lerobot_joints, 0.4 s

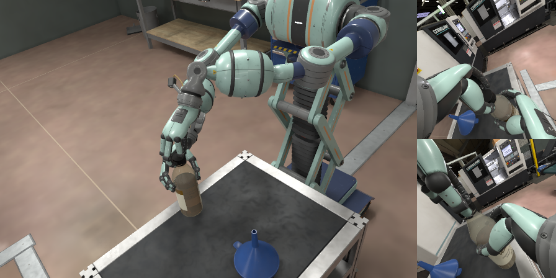R joints 70 3 -73 48 32 -21 109, 792 113 122, 30 85 -43, 94 -33 0, 59, tips 15 11 124, 21 84 125, 4 85 125, -12 85 122. L joints 91 8 -76 47 44 -75 58, 792 107 212, 11 3 -99, -94 -32 -11, 41, tips 15 -19 124, 23 -75 125, 6 -75 125, -10 -40 66. Torso joints 455. Camera 1110 696 772, -46 -64 -62, -74 66 -13
{"right_j1.pos": 69.9, "right_j2.pos": 3.0, "right_j3.pos": -72.6, "right_j4.pos": 48.4, "right_j5.pos": 31.5, "right_j6.pos": -21.4, "right_j7.pos": 108.9, "right_grip.pos": 62, "right_thumb_x.pos": 15.0, "right_thumb_y.pos": 10.6, "right_thumb_z.pos": 124.4, "right_index_x.pos": 20.8, "right_index_y.pos": 84.1, "right_index_z.pos": 125.2, "right_middle_x.pos": 3.7, "right_middle_y.pos": 85.3, "right_middle_z.pos": 125.3, "right_ring_x.pos": -11.8, "right_ring_y.pos": 85.2, "right_ring_z.pos": 121.6, "left_j1.pos": 90.9, "left_j2.pos": 8.5, "left_j3.pos": -76.1, "left_j4.pos": 47.1, "left_j5.pos": 44.5, "left_j6.pos": -75.3, "left_j7.pos": 58.1, "left_grip.pos": 42, "left_thumb_x.pos": 15.4, "left_thumb_y.pos": -19.3, "left_thumb_z.pos": 124.1, "left_index_x.pos": 23.2, "left_index_y.pos": -75.1, "left_index_z.pos": 125.3, "left_middle_x.pos": 6.4, "left_middle_y.pos": -74.6, "left_middle_z.pos": 125.0, "left_ring_x.pos": -9.8, "left_ring_y.pos": -40.1, "left_ring_z.pos": 66.2, "t1.pos": 455.1}

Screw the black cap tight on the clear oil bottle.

{"right_j1.pos": 69.8, "right_j2.pos": 3.1, "right_j3.pos": -72.6, "right_j4.pos": 48.6, "right_j5.pos": 31.6, "right_j6.pos": -21.5, "right_j7.pos": 108.9, "right_grip.pos": 46, "right_thumb_x.pos": 16.1, "right_thumb_y.pos": 43.5, "right_thumb_z.pos": 117.4, "right_index_x.pos": 20.2, "right_index_y.pos": 66.5, "right_index_z.pos": 123.4, "right_middle_x.pos": 4.0, "right_middle_y.pos": 75.3, "right_middle_z.pos": 123.4, "right_ring_x.pos": -11.0, "right_ring_y.pos": 80.5, "right_ring_z.pos": 121.5, "left_j1.pos": 90.9, "left_j2.pos": 8.3, "left_j3.pos": -76.1, "left_j4.pos": 46.8, "left_j5.pos": 44.5, "left_j6.pos": -75.2, "left_j7.pos": 57.9, "left_grip.pos": 32, "left_thumb_x.pos": 14.9, "left_thumb_y.pos": -22.2, "left_thumb_z.pos": 124.0, "left_index_x.pos": 23.8, "left_index_y.pos": -68.1, "left_index_z.pos": 125.2, "left_middle_x.pos": 6.3, "left_middle_y.pos": -68.3, "left_middle_z.pos": 124.9, "left_ring_x.pos": -9.8, "left_ring_y.pos": -39.9, "left_ring_z.pos": 66.4, "t1.pos": 455.0}
